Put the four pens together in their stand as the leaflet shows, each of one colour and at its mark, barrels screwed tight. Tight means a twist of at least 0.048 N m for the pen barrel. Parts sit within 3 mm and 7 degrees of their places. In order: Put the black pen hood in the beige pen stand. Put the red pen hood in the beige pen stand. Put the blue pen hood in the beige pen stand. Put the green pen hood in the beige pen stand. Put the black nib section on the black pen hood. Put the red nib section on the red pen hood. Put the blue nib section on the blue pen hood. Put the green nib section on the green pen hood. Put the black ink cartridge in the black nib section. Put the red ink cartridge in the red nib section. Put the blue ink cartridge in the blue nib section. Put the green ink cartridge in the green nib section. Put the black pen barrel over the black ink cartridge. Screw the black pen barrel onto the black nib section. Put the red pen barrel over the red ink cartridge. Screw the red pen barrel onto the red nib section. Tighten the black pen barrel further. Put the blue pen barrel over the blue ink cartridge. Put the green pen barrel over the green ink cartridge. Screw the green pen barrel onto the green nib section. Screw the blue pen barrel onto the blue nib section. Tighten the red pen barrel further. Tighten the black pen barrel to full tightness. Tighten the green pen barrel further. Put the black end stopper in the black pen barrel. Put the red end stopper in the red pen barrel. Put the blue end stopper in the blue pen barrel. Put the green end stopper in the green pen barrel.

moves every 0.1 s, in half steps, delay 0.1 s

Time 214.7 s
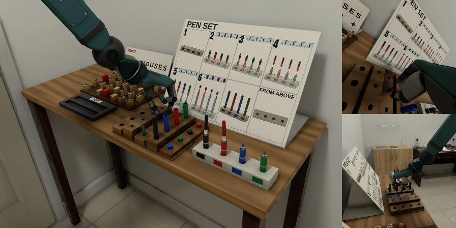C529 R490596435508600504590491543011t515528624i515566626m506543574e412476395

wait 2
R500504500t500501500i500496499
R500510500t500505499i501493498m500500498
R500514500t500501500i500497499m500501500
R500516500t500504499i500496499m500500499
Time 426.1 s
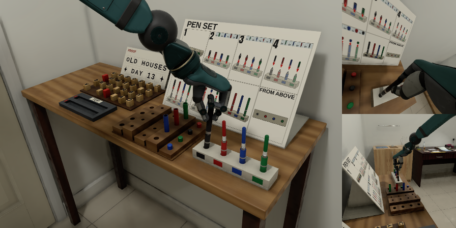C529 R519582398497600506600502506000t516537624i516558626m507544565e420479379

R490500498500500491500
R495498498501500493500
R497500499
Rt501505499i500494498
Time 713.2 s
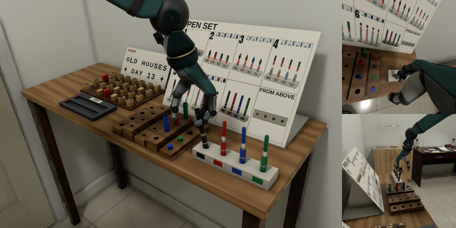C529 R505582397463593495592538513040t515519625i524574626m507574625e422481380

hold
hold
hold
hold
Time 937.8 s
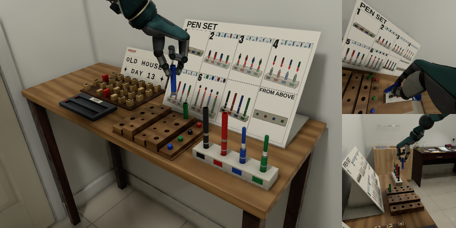C529 R501558412500600500597500526001t515536624i516558625m507545563e399464381

R583502428500516500500
R582500427500514500500
R580498428499514498500
R576498432499512498500t503514496
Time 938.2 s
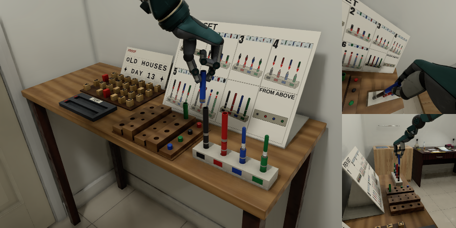C529 R518558398499600500599501515001t515536624i516558625m507545563e410470378

R567500441499510498500
R559502447499510498500
R544510458
R530524470500504500500
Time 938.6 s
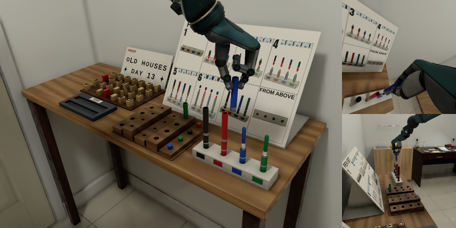C529 R532558386499600500600501507001t516536625i516558625m507545563e420478375

R517530485
R507528492
R503520496
R499512498501500497500
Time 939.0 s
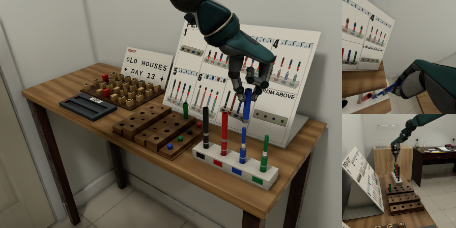C529 R537563382499600500600501505001t516536625i516558625m507545563e424483374

R500506500
R500502500
R500500500500500500500
Rt500514495
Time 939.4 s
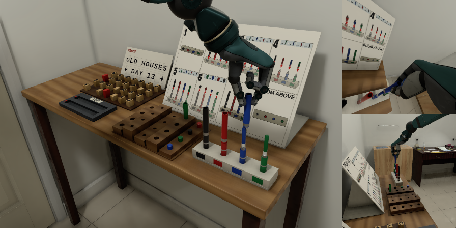C529 R537565382500600500600500505001t516536625i516558625m507545563e425483374

hold
hold
hold
hold
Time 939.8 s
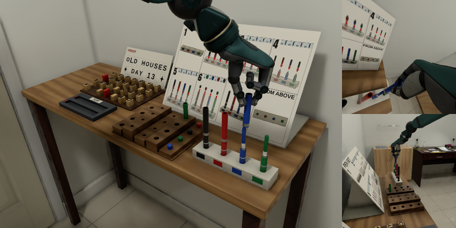C529 R537565382500600500600500505000t515536624i516558626m507545563e425483374

R496502502499498498500
R494502505496494495500
R494502505495492494500
R495504504496494495500
hold
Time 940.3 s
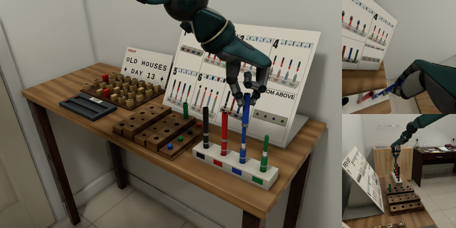C529 R536565383503600498600497508000t515536624i516558626m507545563e424482374

hold
hold
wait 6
R498500501501500497500
R496502502
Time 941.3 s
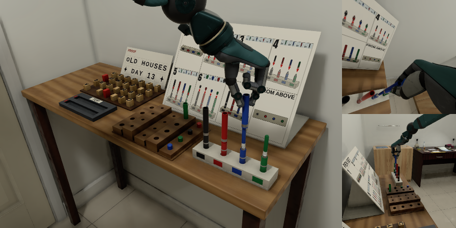C529 R536566383504600497599496509000t515536624i516558626m507545563e423482374

R497504504
R499504503
R500506500
R502504499
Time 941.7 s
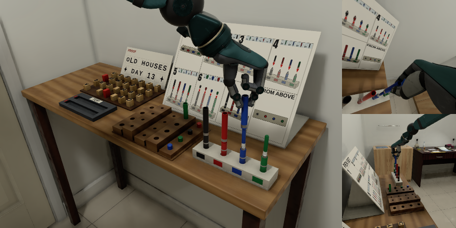C529 R535567384505600497599495509000t515536624i516558626m507545563e423481374

R502506499
R500508500
R500508500
R500508500
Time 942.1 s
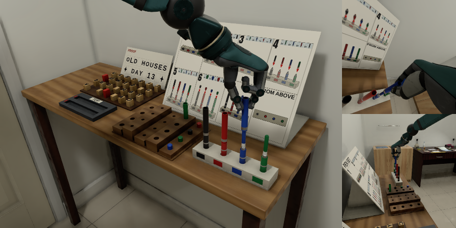C529 R536568384505600497599495509000t515536624i516558626m507545563e424482374

R500510500
R500512500
R499512498
R501512497
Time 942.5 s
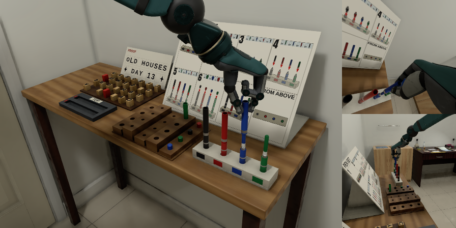C529 R536570384505600497599495509000t515536624i516558626m507545563e424482374

R499510498
R500510500
R500512500
R500512500
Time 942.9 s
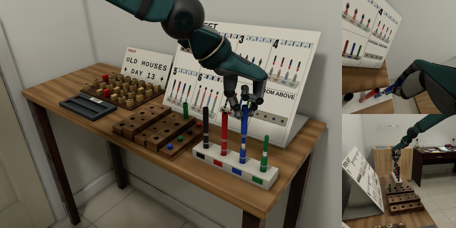C529 R536573383505600497599495509000t515536624i516558626m507545563e425483374

R500512500
R500512500
R500512500
R500510500
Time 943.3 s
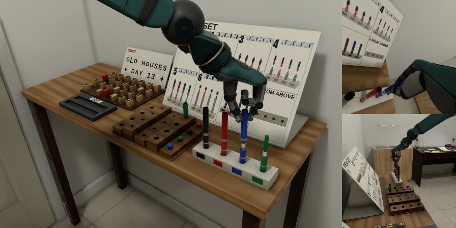C529 R536575383505600497599495509000t515536624i516558626m507545563e426484374

R498510501
R500508500
R500508500
R500506500
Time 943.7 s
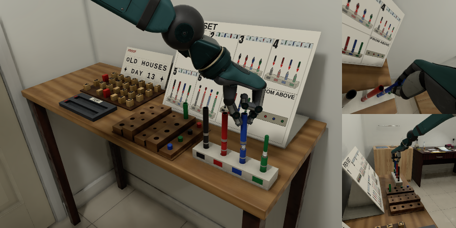C529 R536577383505600497599495509000t515536624i516558626m507545563e426485374

R500506500
R500504500
R500504500
R500504500
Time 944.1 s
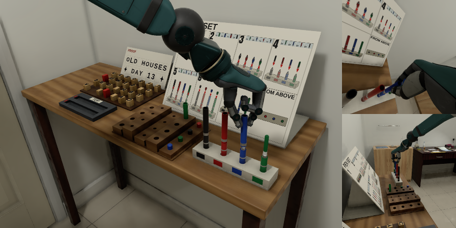C529 R536578383505600497599495509000t515536624i516558626m507545563e427485374

R500504500
R500504500
R499504498
R500506500
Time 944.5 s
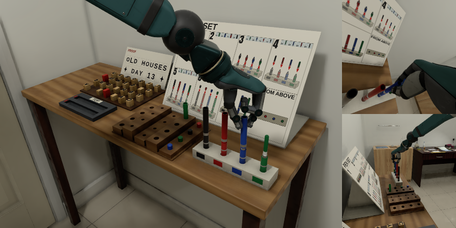C529 R536579383505600497599495509000t515536624i516558626m507545563e427486374

R500506500
R500506500
hold
hold
R500500500
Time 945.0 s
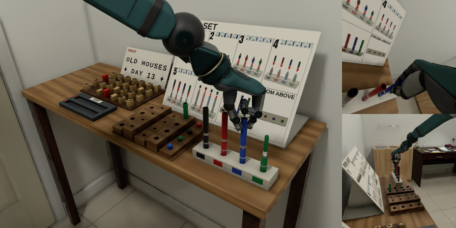C529 R536580383505600497599495509000t515536624i516558626m507545563e427486374

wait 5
R500498500
R500496500
R500494500
R500494500
hold
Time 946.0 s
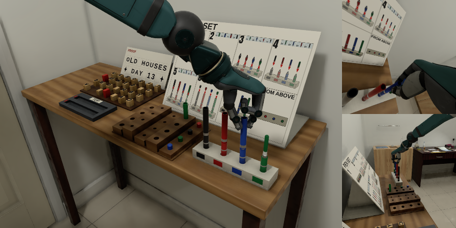C529 R536579383505600497599495509000t515536624i516558626m507545563e427486374

R500498500
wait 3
R500502500
R499504498
R499506498
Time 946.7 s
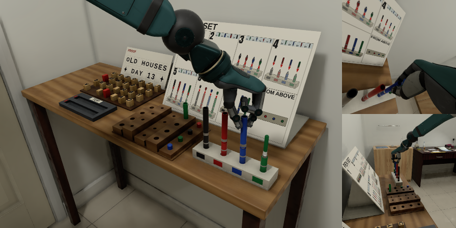C529 R536579383505600497599495509000t515536624i516558626m507545563e427486374

hold
R500502500
Rt502510497i502490497
Rt500503499i500497499
Rt500499500i500501500
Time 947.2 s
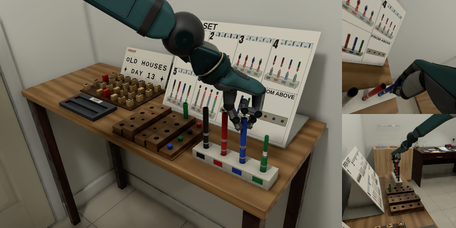C529 R535580383505600497599495509002t515535624i516559626m507545563e427486374

Rt500497500i500503500
Rt500495500i500505500
Rt500491500i499509500m500498503
Rt500493500i499506500m500497505
Rt500496500m500500506
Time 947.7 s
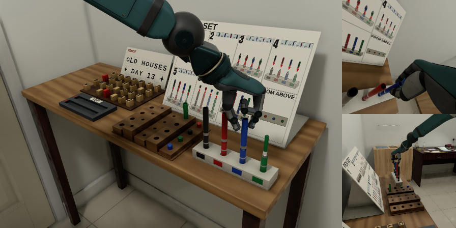C529 R535580383505600497599495509012t515528625i515566626m507544564e427486374

Rm500500504
hold
Rm500500502
Rm500500502
hold
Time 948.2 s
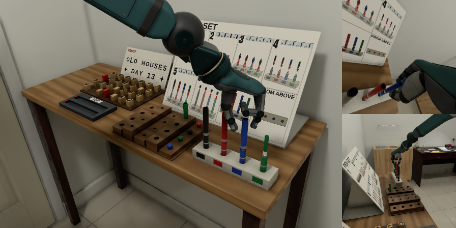C529 R535580383505600497599495509014t515526624i515568626m507543571e427486374

Rm499500502
Rm499500502
Rm500500502
Rm500500502
Rt500499500m500501502
R500496500
R500490500
R500482500
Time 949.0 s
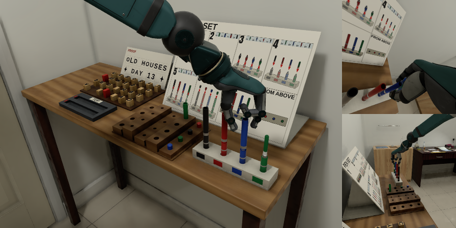C529 R535579383505600497599495509015t515525624i515568626m506543574e427486374

R500478500t500499500i500501500
R500476500
R500474500
R499466503
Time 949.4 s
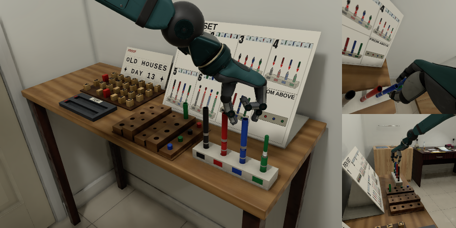C529 R535575383505600497599495509017t515525624i515569626m506544574e426484374

R494464510
R484472530500496500500
R472486552501492502500
R464496568501488502500
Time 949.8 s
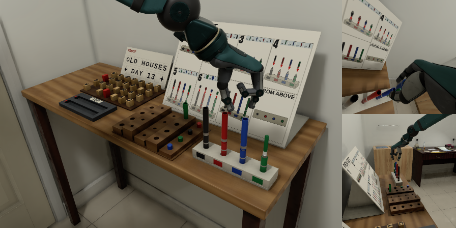C529 R532569389505600498599495512017t515524624i515569626m506544574e422480376

R457498576501488502500
R452500584501486502500
R448500590501484502500
R450500593501484502500
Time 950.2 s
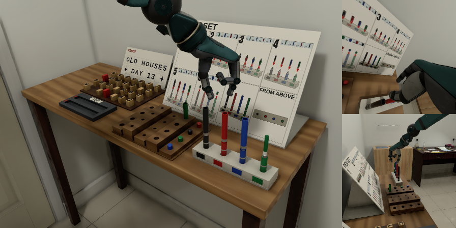C529 R524569403504600498598496520017t515524624i515569626m506544574e418477380

R451500595501484502500
R452500597501484502500
R450502598502482504500
R454516589500484504500
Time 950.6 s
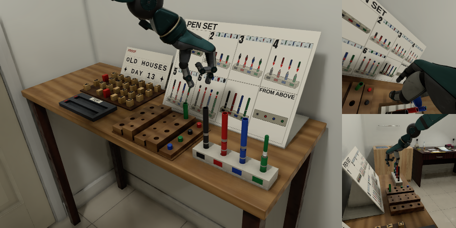C529 R514569422504600499595497532017t515524624i515569626m506544574e413474386

R458534574502488504500
R472552552501492502500
R484556530501496502500
R492552515
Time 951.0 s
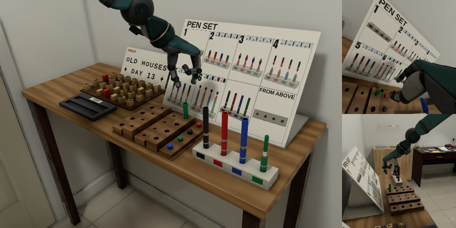C529 R506578435501600500592499540017t515524624i515569626m506544574e413476392

R496542506501500502500
R499530503
R501520502
R501514502
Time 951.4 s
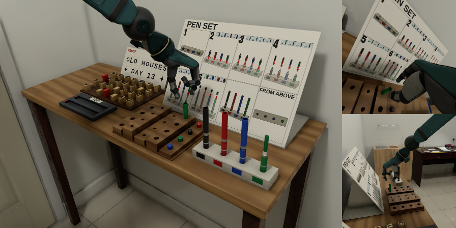C529 R506584436500600500592500540017t515524624i515569626m506544574e415478394

R500510500501502502500
R500510500
R500510500500500500500
R500508500
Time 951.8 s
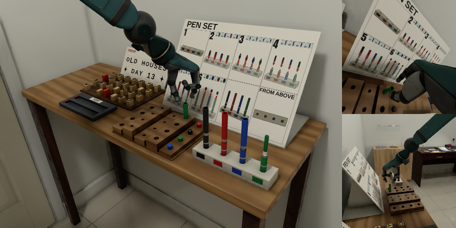C529 R506587436500600500592500539017t515524624i515569626m506544574e417480394

R500508500
hold
hold
hold
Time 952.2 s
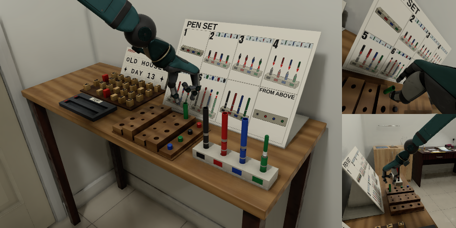C529 R506588436500600500592500539017t515524624i515569626m506544574e417480394

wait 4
R500504500t500502500i500498500
R502510499
R502514499
R500514500t500501500
R497516499
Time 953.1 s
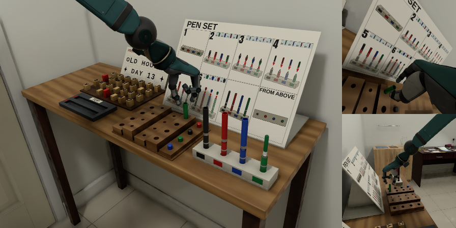C529 R506590436500600500592500539014t515526624i515567626m506544574e418481395

R497518499
R500518500
R502516499
R502514499
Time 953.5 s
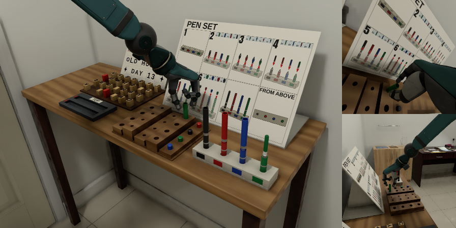C529 R506593436500600500592500539014t515526625i515567626m506544574e419483395

R500510500
R498506501
hold
hold
